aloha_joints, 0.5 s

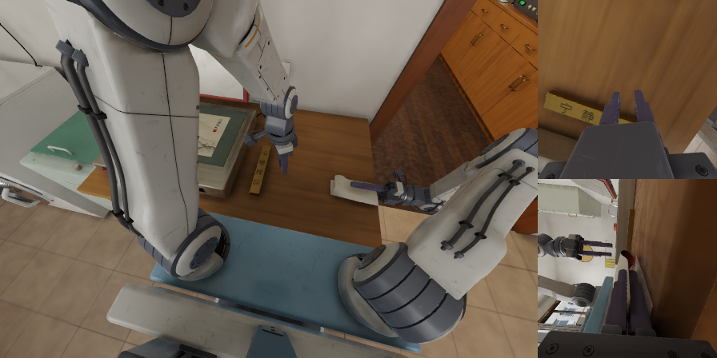R joints 40 72 97 51 97 99, 598 -205 797, 0 100 0, -1 0 -100, 2. L joints -22 13 131 8 32 -46, 575 45 861, 4 -10 -99, -88 -48 1, 20. Torso joints 608. Camera 228 15 1335, 52 12 -84, 22 -98 0
[-0.386, 0.234, 2.289, 0.145, 0.552, -0.809, 0.25, 0.692, 1.253, 1.700, 0.889, 1.692, 1.722, 0.02, 0.608]

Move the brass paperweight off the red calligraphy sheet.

[-0.225, 0.191, 2.362, -0.001, 0.588, 0.070, 0.25, 0.693, 1.255, 1.697, 0.889, 1.692, 1.721, 0.00, 0.608]
